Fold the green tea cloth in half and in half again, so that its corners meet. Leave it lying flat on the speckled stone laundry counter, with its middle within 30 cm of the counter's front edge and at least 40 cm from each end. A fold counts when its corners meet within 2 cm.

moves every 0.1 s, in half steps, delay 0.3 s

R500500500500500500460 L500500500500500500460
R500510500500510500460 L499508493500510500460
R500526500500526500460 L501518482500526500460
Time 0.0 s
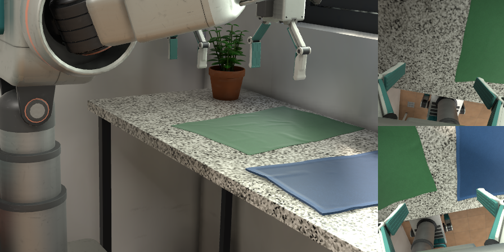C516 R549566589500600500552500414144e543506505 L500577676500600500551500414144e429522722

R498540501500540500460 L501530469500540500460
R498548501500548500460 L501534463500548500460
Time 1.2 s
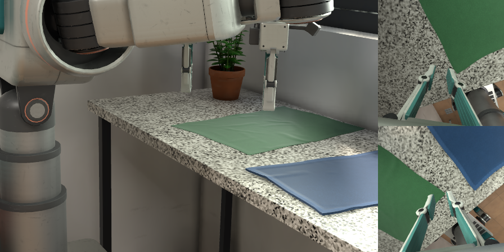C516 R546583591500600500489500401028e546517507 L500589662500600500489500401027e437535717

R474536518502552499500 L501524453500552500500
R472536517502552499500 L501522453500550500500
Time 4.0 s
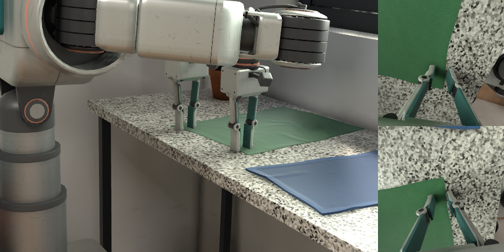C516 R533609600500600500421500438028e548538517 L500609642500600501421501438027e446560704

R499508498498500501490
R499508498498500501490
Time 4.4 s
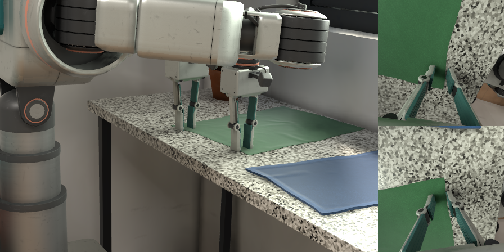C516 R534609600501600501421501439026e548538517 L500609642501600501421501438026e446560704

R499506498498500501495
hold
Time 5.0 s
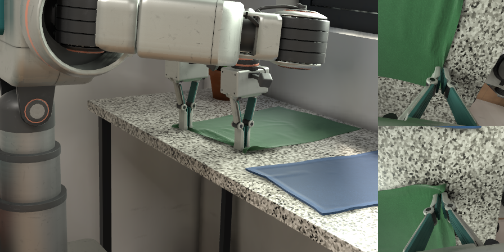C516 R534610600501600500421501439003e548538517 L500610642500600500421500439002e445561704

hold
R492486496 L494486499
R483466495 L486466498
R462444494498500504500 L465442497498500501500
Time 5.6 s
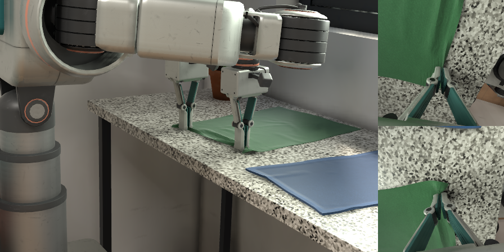C516 R534610600501600500421501439003e548538517 L500610642500600500421500439002e445561704

R403426493493502508500 L408426496493502511500e475436540
R393430490492502509500 L397430495493502511500
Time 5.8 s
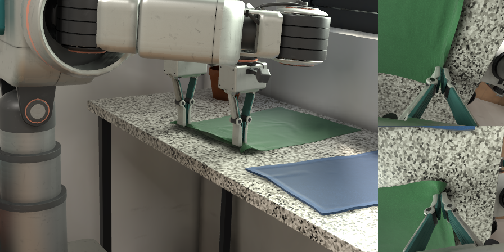C516 R531606600500600500421500439003e548536517 L498606641500600500421500439002e445557705

R387434490491502512500 L391432494494502512500
R384440489491502512500 L387438492493502513500
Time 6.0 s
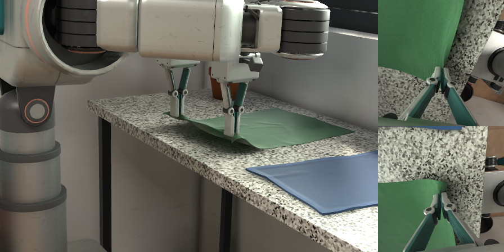C516 R525600600498600499421498439003e548533519 L493600641499600499421499439002e444552708

R383444491491502512500 L385444494493502513500e460448537
R382450489493502511500 L385448494491502512500e458456533
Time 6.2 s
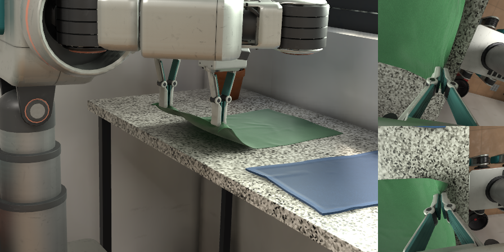C516 R517594599496600497421496439003e548531521 L485594641497600497421496439002e442547712

R384454489493502511500 L385452494491504512500e456462532
R394462489492502509500 L395460493493504511500e461466528
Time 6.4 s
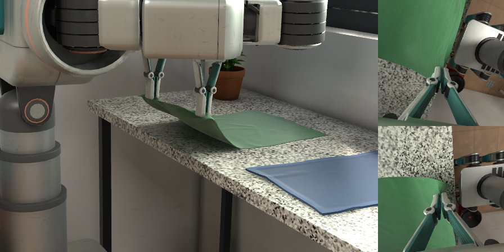C516 R510590598494600496420493440003e548529525 L478590641495600496420494440002e439541715

R411470491493502508500 L411470494495502509500e468472520
R441482496495502507500 L442482497
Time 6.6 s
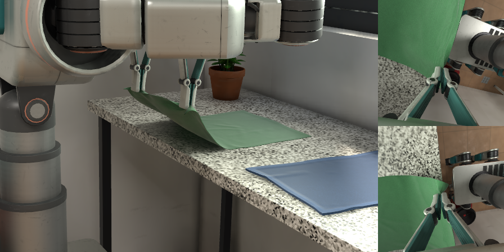C516 R501585598491599494420489440003e547528530 L469585640492600494420490440002e436538718

hold
L489496499
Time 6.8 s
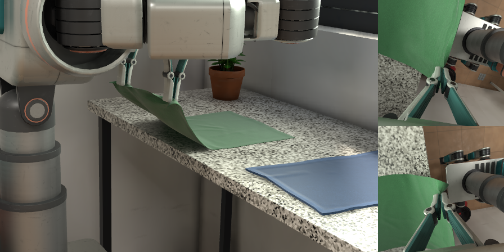C516 R489581597489599492420486441003e547528535 L458581640489599491420486442002e432535721

R499500498
hold
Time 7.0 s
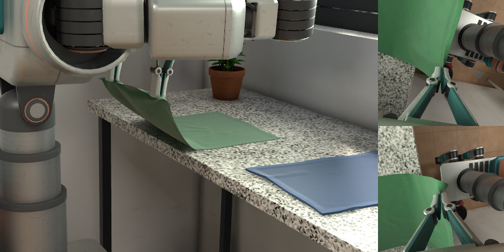C516 R483579596487599490420484442003e546528540 L452579639488599490420484442002e430533722

L500500500498502501500
hold
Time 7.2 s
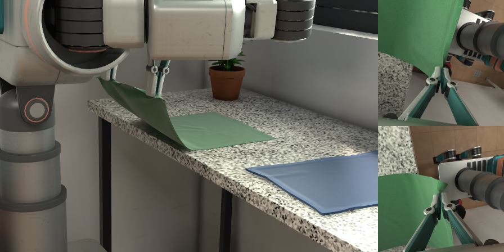C516 R482578596486598490420483442003e546529540 L451578639487599490420483442002e429533722

hold
hold
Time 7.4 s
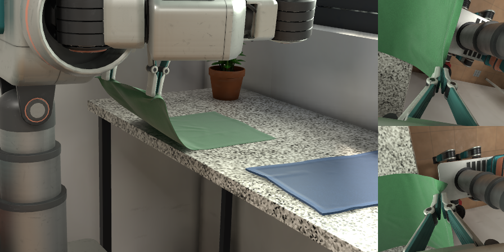C516 R482578596486598490420482442003e546529540 L451578639486599490420483442002e429532722

R526496513502502496500 L528496513503502498500
R554492526505506493500 L558492528505504493500
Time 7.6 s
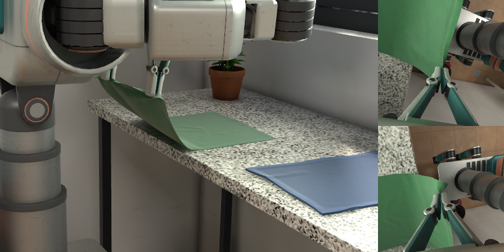C516 R482578596486598490420482442003e546529540 L451578639486599490420483442002e429533722

R586490541507508489500 L593490546507508489500e509500495
R605492549509510488500 L612492554507510487500e512506493
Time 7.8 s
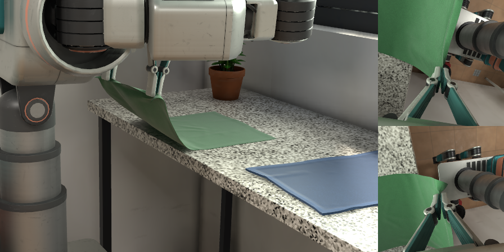C516 R482578596486598490420482442003e546529540 L451578639486598490420482443002e429533722

R615496555510512484500 L622496561510512484500e519510488
R620498558510512484500 L625498564510512484500e520514487
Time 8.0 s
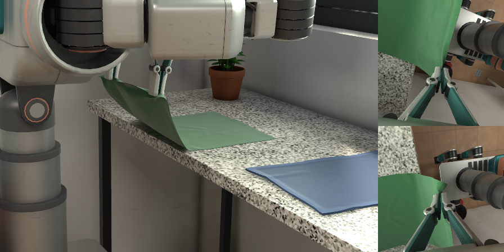C516 R485578598487599491419484443003e546527539 L454578641487599491419484443002e430532722

R618506559510512484500 L626506566510510484500e522524485
R616516559509510485500 L625514567509510485500e522536485
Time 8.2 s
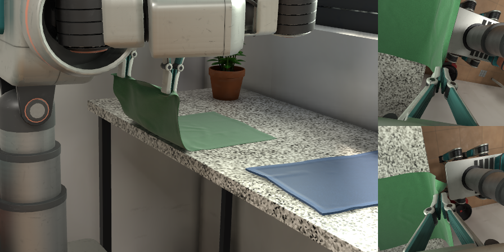C516 R493577601489599493418487445003e546525537 L462577645490599493417487445002e430532722

R611534560 L620532568e524550481
R604548558 L616546566504504492500e524562476
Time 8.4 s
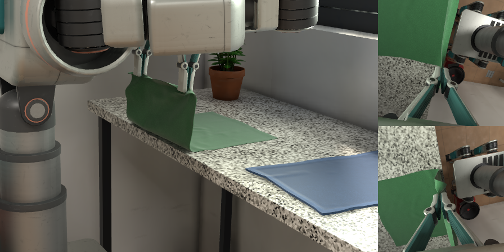C516 R502577606493600496415492448003e546523535 L472577650493600496415492447002e432533721

R597564556 L608564562503502495500e525574470
R592576552 L603576559e524582466
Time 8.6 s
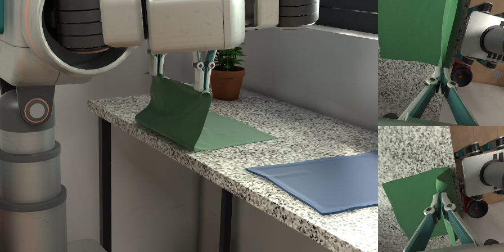C516 R509577609496600498414495449003e546522535 L480577653496600497414495449002e434535720

R587586549 L597586556e525590460
R583590547 L593590554e525590455
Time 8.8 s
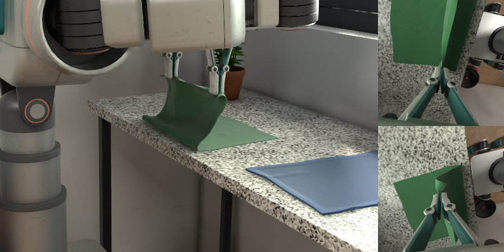C516 R520581615499600499413498451003e546523536 L492581660498600499413498451002e436540718

R576588544 L587590551e526588449
R571582541 L580586546
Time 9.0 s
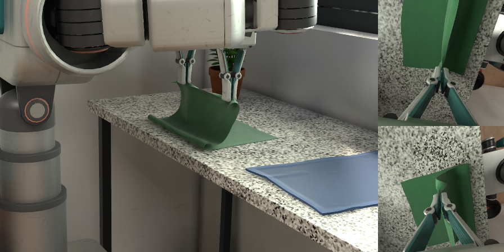C516 R528586619499600499413499451003e546525538 L500586665499600499413499451002e438546715

R557570534 L567574539
R545554528 L552558530
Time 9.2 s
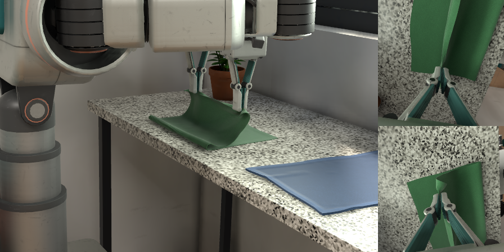C516 R535593623499600499413499451003e546529540 L508593669499600499413499451002e440553712

R526534517 L532536518
hold
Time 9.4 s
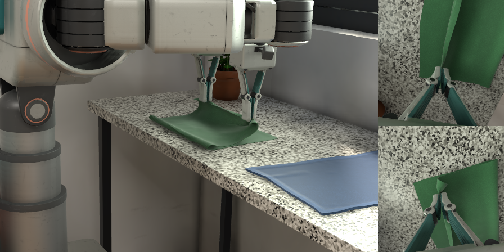C516 R540599626499600499413499451003e545532543 L513598672499600499413499451002e442559707

hold
R501502502502500499500
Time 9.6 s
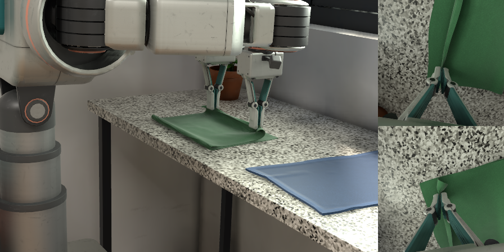C516 R544604628499600499413499451003e545535545 L519604675499600499413499451002e444563704

hold
hold
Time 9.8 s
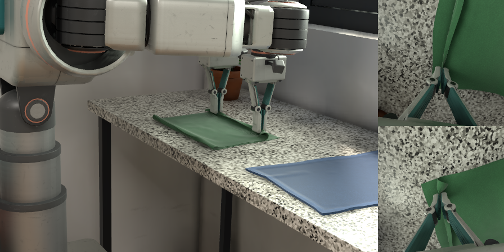C516 R547607630499600500413499451003e544536546 L522607677500600500413500451002e445565702

R500500500500500500525 L501500502500500500526
hold
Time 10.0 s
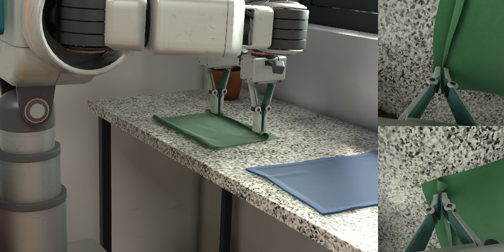C516 R547607630500600500413500451003e544536546 L522607677500600500413500451002e445565702

hold
L500500500
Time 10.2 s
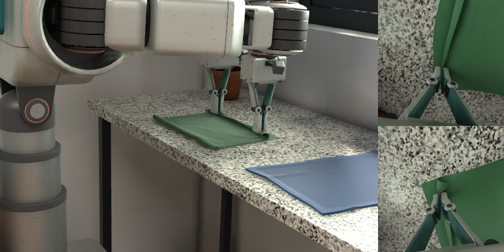C516 R547607630500600500413500451003e544536546 L522607677500600500413500451002e445565702

hold
hold
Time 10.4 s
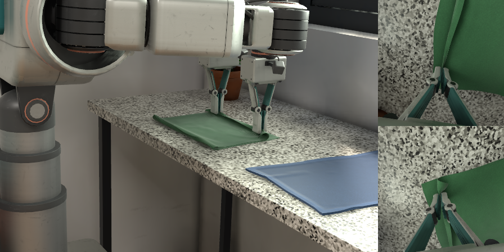C516 R547607630500600500413500451003e544536546 L522607677500600500413500451002e445565702

hold
hold
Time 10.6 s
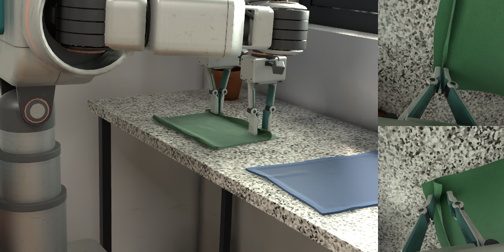C516 R547607630500600500413500451028e544536546 L522607677500600500413500451002e445565702

Re499514498
Re499528498
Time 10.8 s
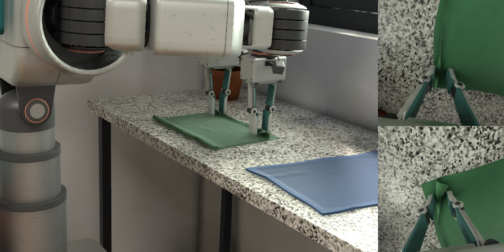C516 R547607630500600500413500451028e544536546 L522607677500600500413500451028e445565702

Re496544498
Re494550499
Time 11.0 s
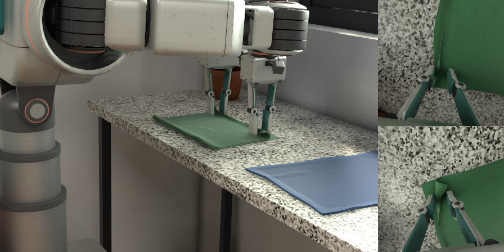C516 R547607630500600500413500451028e544536546 L522607677500600500413500451028e445565702

R500494500500498500500e494542502 L500496500500498500500
R499474498499492498500e497514502 L502486499499490498500
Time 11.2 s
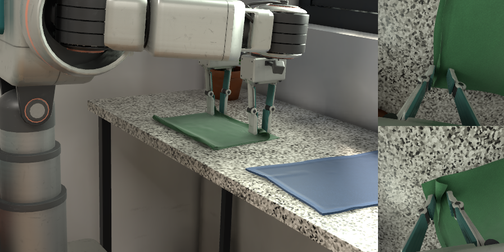C516 R547607630500600500413500451028e544538546 L522607677500600500413500451028e445565702

R493456498498484494500 L502476499499480498500
R478446497498472491500 L502474499499466496500
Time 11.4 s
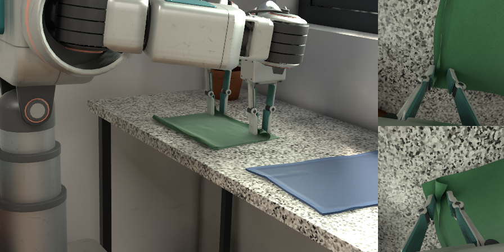C516 R547607630500600500413500451028e544542546 L522607677500600500413500451028e445565702

R456448496497460490500 L500476497498458494500
R435458498496454488500 L500484497498454494500
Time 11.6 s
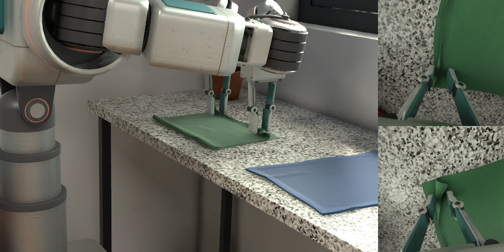C516 R547606630500600500414500449028e543545546 L522607677500600500414500449028e445565702

R420470502496452488500 L503484498497452492500e493492513
R415480509496452488500 L502486499498452494500e491494512
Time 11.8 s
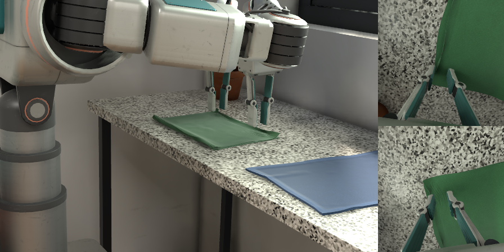C516 R545601630503600500418502443028e544542546 L522604677502600500419501441028e445562703

R419488513496452488500 L500486500497452492500
R421492519496452488500 L498486501499452493500
